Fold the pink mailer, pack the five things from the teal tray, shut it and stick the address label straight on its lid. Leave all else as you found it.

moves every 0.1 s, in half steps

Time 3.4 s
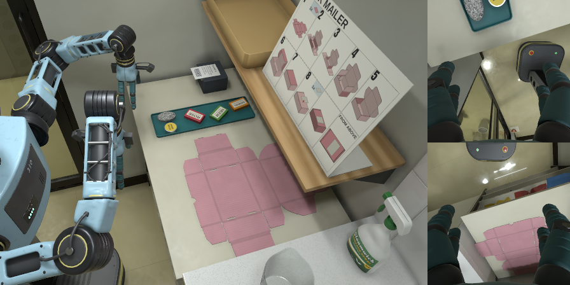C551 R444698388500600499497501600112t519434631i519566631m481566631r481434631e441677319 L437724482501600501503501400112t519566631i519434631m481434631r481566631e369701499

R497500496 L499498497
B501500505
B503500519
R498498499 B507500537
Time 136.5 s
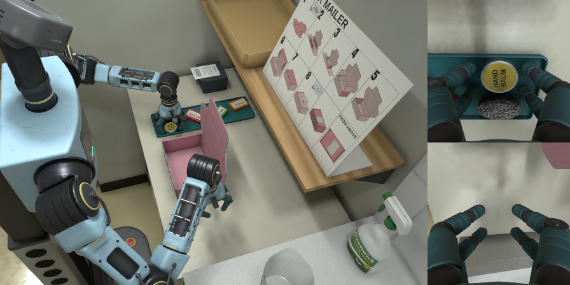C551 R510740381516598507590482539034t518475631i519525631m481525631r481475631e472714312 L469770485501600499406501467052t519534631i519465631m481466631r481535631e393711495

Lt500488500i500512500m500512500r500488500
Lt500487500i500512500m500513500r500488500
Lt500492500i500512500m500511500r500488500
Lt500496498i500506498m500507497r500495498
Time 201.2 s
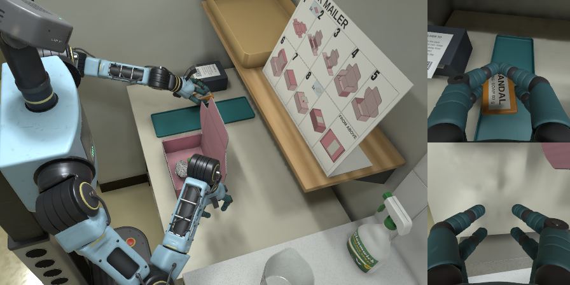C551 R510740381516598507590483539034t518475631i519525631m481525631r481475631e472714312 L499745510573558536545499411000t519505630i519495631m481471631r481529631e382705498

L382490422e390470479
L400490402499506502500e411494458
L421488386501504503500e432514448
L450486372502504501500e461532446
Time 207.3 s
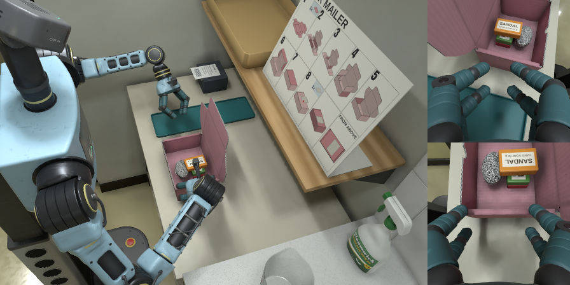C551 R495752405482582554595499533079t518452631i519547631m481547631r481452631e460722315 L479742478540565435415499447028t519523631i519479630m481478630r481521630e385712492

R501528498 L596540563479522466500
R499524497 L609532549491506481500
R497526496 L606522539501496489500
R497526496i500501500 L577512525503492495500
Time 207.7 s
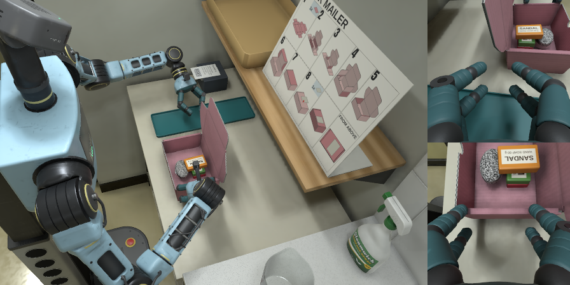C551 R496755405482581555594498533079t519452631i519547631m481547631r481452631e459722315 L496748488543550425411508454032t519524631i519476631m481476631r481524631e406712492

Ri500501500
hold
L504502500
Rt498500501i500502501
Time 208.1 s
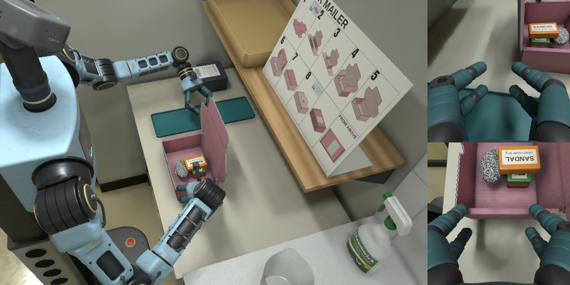C551 R495755405481581556594498533079t520452631i519548631m481547631r481452631e459722315 L501748489546550427413509452032t519524631i519476631m481476631r481524631e411712491

hold
Rt498499501 L510500498
L525500499
Rt497499501 L541502493
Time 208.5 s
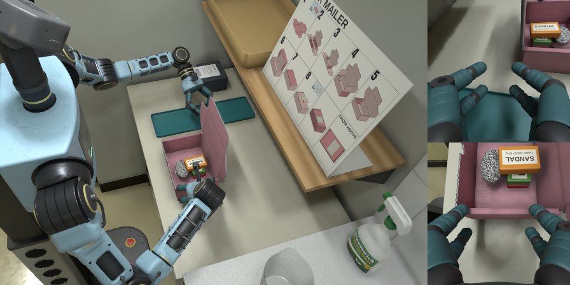C551 R495755405481580556594499533079t519453631i519548631m481547631r481452631e459722315 L502748489546550427413509452032t519524631i519476631m481476631r481524631e413711491

L551502482
L543502469
Rt497499500 L526500459
Rt497499500 L499498455502502501500
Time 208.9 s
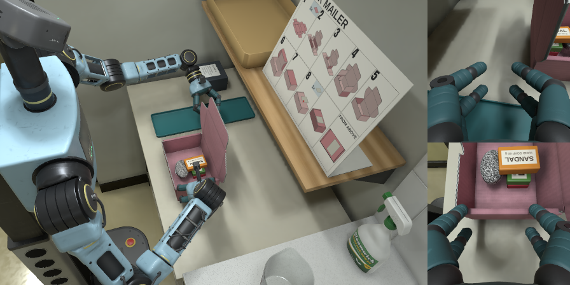C551 R496755405481580556594499533079t519452631i519547631m481547631r481452631e459722315 L509749485546550427413509452032t519524631i519476631m481476631r481524631e419711489

L470498460501504503500
L456498466500508504500t500511500i500488500m500488500r500512500
L459500474497512505500t500516500i500486500m500486500r500515500
Ri500503500 L469500477496514509500t500518499i500487500r500513500
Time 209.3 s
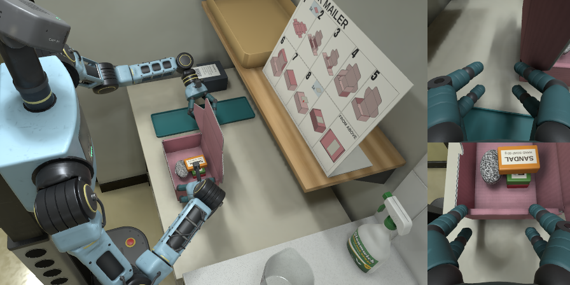C551 R495755405481580557595499532079t519452631i519547631m481547631r481452631e459722315 L503749479542552426411508455045t519531631i519469631m481469631r481531631e412714489

L474498475495518511500t500514499
L478496467497518512500t500510499
L478494458497518512500
L479488450498514510500
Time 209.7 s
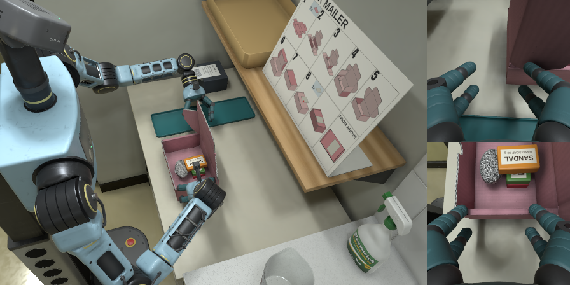C551 R496755405481580556594499533079t518452631i519547631m481547631r481452631e459722315 L499748475531552421407501464062t518540631i519462631m481463631r481537631e413713489

Ri500504501 L482482445497510505500
L492476441t500503500
L503474442t500501500
L515472445t500499500
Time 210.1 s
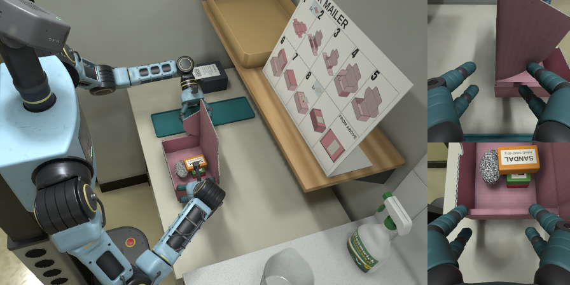C551 R495755405481580556595499533079t518452631i519548631m481547631r481452631e459722315 L497745465527552419405499468065t518544630i519462631m481463631r481538631e410715487

Ri500504500 L525474452t500498500
L531476462t501497501
L530482470t501496501
Rt498498501 L524488478t500499501i500512500m500512500r500488500
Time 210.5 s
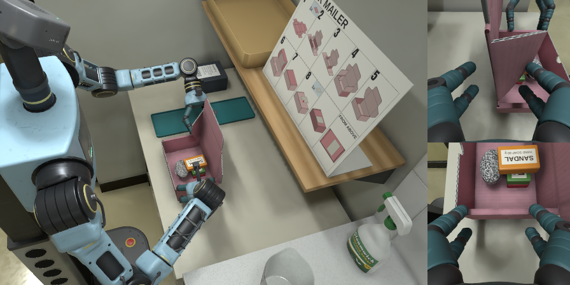C551 R495755405481580556595499533079t518452631i519548631m481547631r481452631e459722315 L501741459526552419405499468064t519542631i519462631m481463631r481538631e413716486

L514492484
L507496490i500512500m500512500r500488500
L503498493i500513500m500512500r500488500
Rt498498500 L503498493i500513500m500512500r500500499
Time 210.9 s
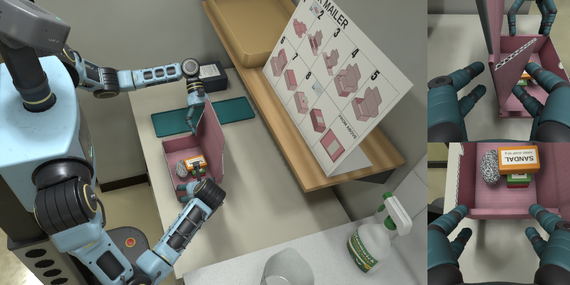C551 R495755405481580556594499533079t518452632i519548631m481547631r481452631e459722315 L502740457526552419405499468051t518542631i519475631m481475631r481527631e414716485

Li500513500m500512500r500502500
Lt500495500i500506498m500505498r500492498
Ri500504499 Lt500494500i500503498m500503498r500489498
Rt498497500 Lt500492499i500503497m500503497r500486497
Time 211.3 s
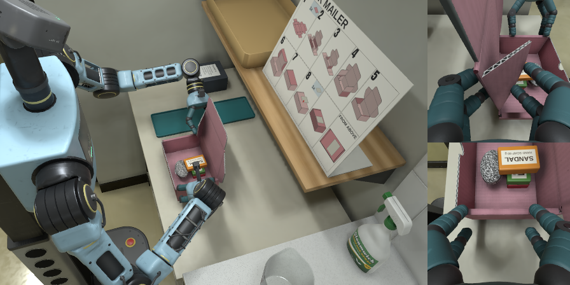C551 R495755405481580556594499533079t518452631i519548631m481547631r481452631e459722315 L503740456526552419405498468038t518539631i519485631m481485630r481524631e415716485

Lt500494499i500505498m500504499r500488498
Rt500499499i500504500 Lt500494499i500508497m500506498r500487497
R503502499500500500500 Lt500494499i500509497m500507498r500487497
Rt501500500i500504501 Lt500493499i500511497m500508498r500486496
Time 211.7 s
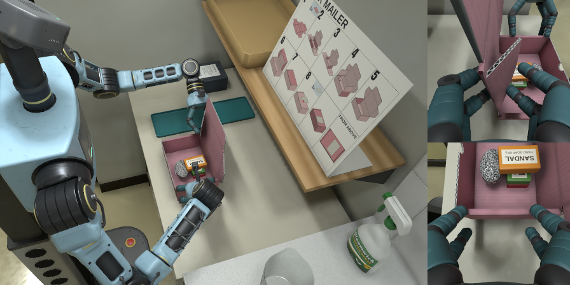C551 R495755405483581557594497533081t518451631i519549630m481547631r481452631e459722314 L503740456527552419405498468027t518531630i519488629m481489628r481517630e414716485

Ri500503501 Lt500493499i500511496m500509497r500485495
Lt500493499i500512496m500510497r500485495
Lt500493499i500512496m500510497r500484495
Lt500494499i500512495m500510496r500484494
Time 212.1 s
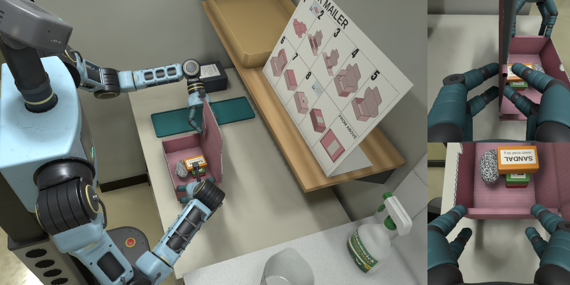C551 R496755405483580557594497533084t519450631i519550631m481547631r481452631e459722314 L503740456527552419405498468012t518523629i519495628m481495627r481513630e414716485

Rt500504500i500494500m500494500r500506500 Lt500495499i500512495m500511496r500482493
Rt500508500i500488500m500489500r500512500 Lt500496499i500512494m500512494r500481491
R499508497496500503500t500509500i500486500m500488500r500513500 L498500499t500497499i500512493m500512494r500479490
R497518496492502503500t500507500i500490500m500493500r500507500 L496500500t500497499i500513492m500513493r500478489
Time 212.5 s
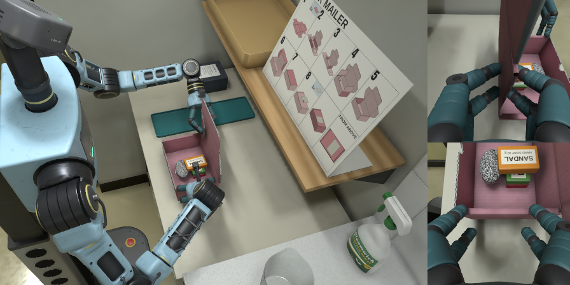C551 R496755405482580557594497533079t519452631i519547631m481539631r481461631e459722314 L503740456526552419405498468005t518519628i519497628m481496628r481513631e414716485

R496522494t500504501i500494501m500499500r500500501 Lt500496499i500514492m500514492r500477489
Rt500503501i500496501m500504500r500495500 Li500515491m500516491r500476488
R498522495t500502500i500497501m500506500r500494500 Lt500495498i500515491m500517490r500475487
R500522496493502506500t500501500i500497501m500506500r500495500 L500500500t500494498i500516490m500518489r500474486
